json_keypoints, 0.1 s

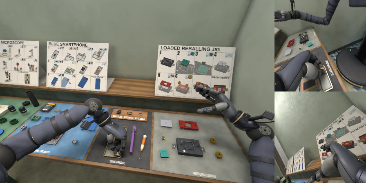R 589 -198 1008, 13 99 -6, 90 -10 42, 96, tips 15 -12 123, 21 106 124, 4 106 125, -13 107 122, -28 104 102. L 418 138 814, -32 -1 -95, -3 100 0, 0, tips 15 -38 124, 16 -59 125, 7 -44 64, -10 -42 57, -22 -41 52. Base. Camera 138 12 1324, 82 11 -56, 14 -99 0
{"right": {"points": [573.5, -316.8, 1014.9, 537.0, -192.6, 983.5, 641.8, -203.6, 1031.9], "thumb": [15.0, -12.0, 123.1], "index": [21.1, 105.6, 124.2], "middle": [3.9, 106.2, 125.3], "ring": [-12.5, 106.7, 121.6], "little": [-28.1, 104.4, 102.2]}, "left": {"points": [457.0, 139.6, 927.6, 417.9, 148.3, 814.0, 418.5, 128.3, 814.1], "thumb": [14.8, -38.2, 124.5], "index": [16.0, -58.9, 125.2], "middle": [6.7, -44.3, 64.0], "ring": [-10.3, -42.1, 57.4], "little": [-21.7, -41.1, 51.9]}, "base": [0.0, 0.0, 0.000]}

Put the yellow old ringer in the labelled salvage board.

{"right": {"points": [573.4, -316.9, 1014.9, 536.9, -192.6, 983.4, 641.7, -203.7, 1031.9]}, "left": {"points": [459.7, 139.9, 929.0, 420.5, 148.6, 815.5, 421.1, 128.6, 815.5], "thumb": [15.7, -44.7, 122.4], "index": [16.8, -53.1, 123.3], "middle": [6.7, -44.3, 65.1], "ring": [-10.1, -41.6, 57.1], "little": [-21.4, -41.3, 52.0]}, "base": [0.1, 0.0, 0.000]}
